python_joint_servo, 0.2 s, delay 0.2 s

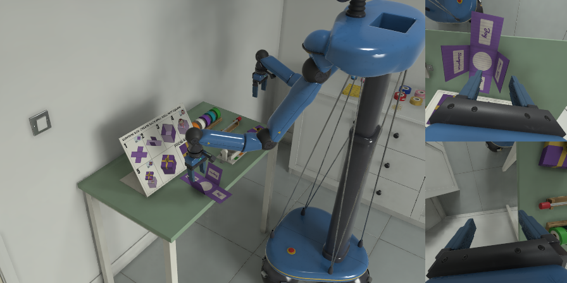R joints 7 24 85 0 -110 -7, 571 -276 142, 0 0 -100, 0 100 0, 94. L joints 42 23 81 4 -108 -49, 450 524 110, 0 -9 -100, 15 99 -9, 60. Torso joints 744. Base. Camera -446 1758 1356, 45 -68 -57, -83 -56 1
right.servo_j([0.122, 0.427, 1.491, 0.000, -1.918, -0.122])
right.gripper.move(0.094)
left.servo_j([0.727, 0.405, 1.418, 0.070, -1.880, -0.856])
left.gripper.move(0.060)
torso.move(0.744)
base.move(0.000, 0.000, 0.000)

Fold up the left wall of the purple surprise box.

left.servo_j([0.827, 0.246, 1.700, 0.175, -1.855, -0.770])
left.gripper.move(0.050)
